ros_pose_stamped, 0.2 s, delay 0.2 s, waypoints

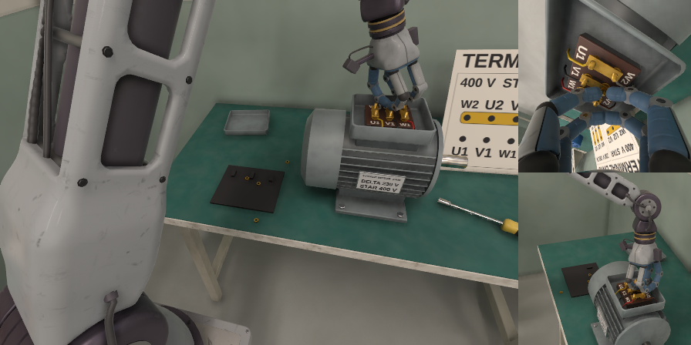R 843 -344 230, -2 -35 -94, 87 46 -19, 4, tips 19 -10 131, 18 10 131, -18 6 129, -18 -5 129. Base. Camera 275 -215 535, 70 23 -68, 25 -96 -7
pose: {position: {x: 0.8430, y: -0.3438, z: 0.2302}, orientation: {x: 0.495, y: 0.851, z: -0.157, w: 0.081}}
gripper: {position: 0.0045}
thumb: {thumb_x: 0.0190, thumb_y: -0.0103, thumb_z: 0.1310}
index: {index_x: 0.0184, index_y: 0.0102, index_z: 0.1311}
middle: {middle_x: -0.0184, middle_y: 0.0056, middle_z: 0.1288}
ring: {ring_x: -0.0184, ring_y: -0.0046, ring_z: 0.1290}
base: {forward: 0.0000, left: 0.0000, turn_left: 0.000}

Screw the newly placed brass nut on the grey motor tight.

pose: {position: {x: 0.8390, y: -0.3463, z: 0.2289}, orientation: {x: 0.583, y: 0.792, z: -0.165, w: 0.069}}
gripper: {position: 0.0000}
thumb: {thumb_x: 0.0187, thumb_y: 0.0057, thumb_z: 0.1189}
index: {index_x: 0.0194, index_y: -0.0148, index_z: 0.1131}
middle: {middle_x: -0.0184, middle_y: -0.0144, middle_z: 0.1138}
ring: {ring_x: -0.0184, ring_y: 0.0153, ring_z: 0.1141}
base: {forward: 0.0001, left: 0.0000, turn_left: 0.000}
